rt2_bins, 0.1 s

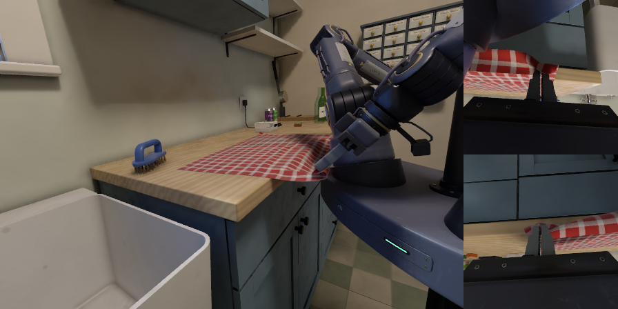R -176 -508 952, 49 -44 -75, 67 74 1, 2. L 210 -97 951, 51 -47 -72, 68 74 0, 2. Camera 474 313 1095, -15 -96 -23, -98 17 -8

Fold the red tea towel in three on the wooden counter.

0 133 123 134 131 131 129 243 130 126 133 128 128 128 243
